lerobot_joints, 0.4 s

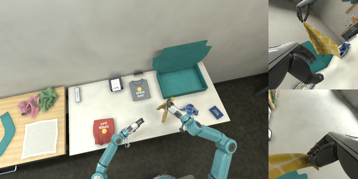R joints 136 31 -72 89 53 -50 7, 719 -80 385, 88 -2 -47, 32 75 58, 0, tips 15 36 125, 21 49 125, 5 48 126. L joints 107 56 -77 97 138 -25 -48, 669 125 128, 34 -62 -70, -37 60 -71, 46, tips 15 -16 124, 21 -77 125, 4 -77 125. Torso joints 70. Base. Camera 399 162 1344, 43 -3 -90, -18 -98 -5
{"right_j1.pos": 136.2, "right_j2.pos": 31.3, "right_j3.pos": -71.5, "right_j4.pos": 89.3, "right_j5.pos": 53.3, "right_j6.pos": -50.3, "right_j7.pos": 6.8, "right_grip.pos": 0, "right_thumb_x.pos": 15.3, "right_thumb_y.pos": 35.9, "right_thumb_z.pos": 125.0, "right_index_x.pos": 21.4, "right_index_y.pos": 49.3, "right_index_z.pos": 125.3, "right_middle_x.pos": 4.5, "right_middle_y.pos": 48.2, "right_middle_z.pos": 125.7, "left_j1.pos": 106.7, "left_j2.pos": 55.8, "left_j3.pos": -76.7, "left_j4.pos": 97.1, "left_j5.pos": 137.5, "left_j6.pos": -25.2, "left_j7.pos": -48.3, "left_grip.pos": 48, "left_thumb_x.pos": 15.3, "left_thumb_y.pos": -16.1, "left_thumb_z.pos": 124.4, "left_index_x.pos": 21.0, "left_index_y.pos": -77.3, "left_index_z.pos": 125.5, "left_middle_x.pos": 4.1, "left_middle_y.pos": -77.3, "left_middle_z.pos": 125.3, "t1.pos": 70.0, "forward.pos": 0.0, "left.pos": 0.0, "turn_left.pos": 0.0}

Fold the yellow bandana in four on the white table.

{"right_j1.pos": 134.9, "right_j2.pos": 34.7, "right_j3.pos": -69.7, "right_j4.pos": 90.0, "right_j5.pos": 62.5, "right_j6.pos": -45.1, "right_j7.pos": -1.7, "right_grip.pos": 0, "right_thumb_x.pos": 16.3, "right_thumb_y.pos": 48.1, "right_thumb_z.pos": 121.3, "right_index_x.pos": 20.4, "right_index_y.pos": 42.2, "right_index_z.pos": 122.9, "right_middle_x.pos": 4.7, "right_middle_y.pos": 43.6, "right_middle_z.pos": 123.3, "left_j1.pos": 107.0, "left_j2.pos": 56.0, "left_j3.pos": -78.1, "left_j4.pos": 97.3, "left_j5.pos": 139.6, "left_j6.pos": -22.0, "left_j7.pos": -40.4, "left_grip.pos": 34, "left_thumb_x.pos": 15.3, "left_thumb_y.pos": -23.1, "left_thumb_z.pos": 123.9, "left_index_x.pos": 21.0, "left_index_y.pos": -72.4, "left_index_z.pos": 125.0, "left_middle_x.pos": 4.1, "left_middle_y.pos": -74.1, "left_middle_z.pos": 124.8, "t1.pos": 70.0, "forward.pos": 0.0, "left.pos": 0.0, "turn_left.pos": 0.0}
